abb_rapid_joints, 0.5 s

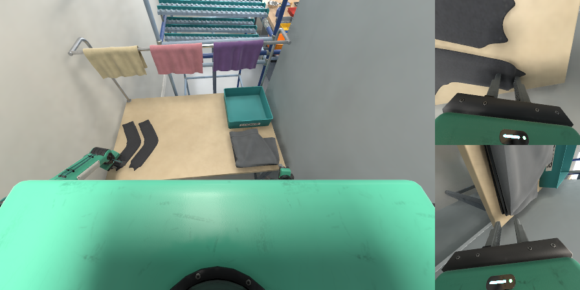R joints -30 12 2 102 -13 -26 -70, 395 -372 74, 73 -18 -65, 67 5 74, 30. L joints 10 53 -38 61 46 -48 73, 444 649 16, 10 23 -97, -91 41 0, 30. Torso joints 929. Base. Head 0 62. Camera 116 1 901, 47 0 -88, 0 -100 0
T_ROB_R: MoveAbsJ [-29.6,11.6,2.3,102.1,-12.9,-26.5,-70.5], vmax, fine, tool0;
T_ROB_R: g_MoveTo 29.6;
T_ROB_L: MoveAbsJ [9.8,52.6,-37.5,61.2,45.9,-48.2,72.9], vmax, fine, tool0;
T_ROB_L: g_MoveTo 30.0;
Set_torso [929.3];
Set_base [0.0,0.0,0.0];
Set_head [0.0,62.0];

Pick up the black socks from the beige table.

T_ROB_L: MoveAbsJ [10.3,52.0,-37.6,60.6,45.7,-48.2,72.7], vmax, fine, tool0;
T_ROB_L: g_MoveTo 27.2;
Set_base [0.1,0.1,0.0];
Set_head [-0.1,62.0];
